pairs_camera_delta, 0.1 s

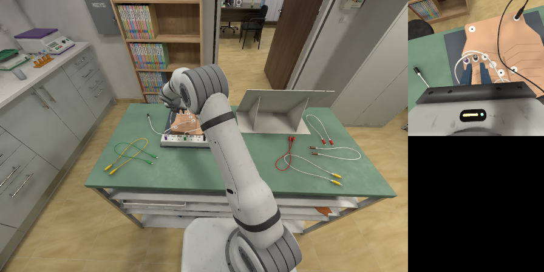R -133 -154 919, 10 15 98, 98 14 -13, 18. Base. Head 0 48. Camera 690, 0 -67 -74

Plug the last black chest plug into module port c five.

position x=+0 y=-3 z=-4 rotation rx=+0.0 ry=+0.2 rz=+0.2 | base forward=+0 left=+0 turn_left=+0.0
